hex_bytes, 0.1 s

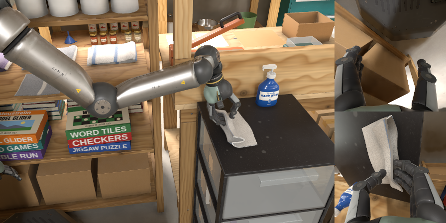R 192 642 875, 34 94 2, -94 34 -5, 17, tips 0 -18 145, 23 16 146, 0 16 147, -23 16 147. L -790 1134 1027, 5 100 8, -76 9 -64, 126, tips 0 75 145, 23 -74 147, 0 -74 147, -23 -74 147. Camera 1571, -1 58 82, 100 1 0

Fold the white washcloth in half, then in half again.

8047F6794800800800D468007DF80080082680080082F80380082D800800800800800800800000800800800800800800800800800800800800
